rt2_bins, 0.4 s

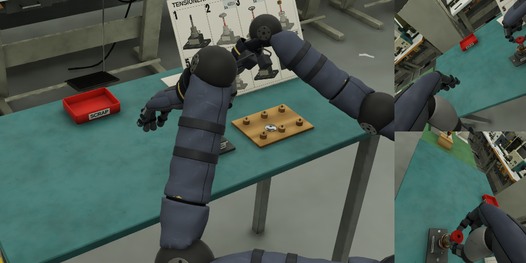R 701 1 119, -2 1 -100, 60 80 0, 11, tips 15 28 124, 15 64 126, 7 45 63, -10 42 56, -22 42 51. L 562 241 228, 0 0 -100, -100 0 0, 96, tips 15 12 123, 21 -106 124, 4 -106 125, -13 -107 122, -28 -104 102. Base. Camera -95 804 852, 60 -56 -58, -67 -74 3

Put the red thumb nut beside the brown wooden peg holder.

0 128 128 129 128 128 128 255 128 128 128 128 128 128 128 128 128 128 128 128 128 128 128 128 128 128 128 128 128 0 128 128 128 128 128 128 128 128 128 128 128 128 128 128 128 128 128 128
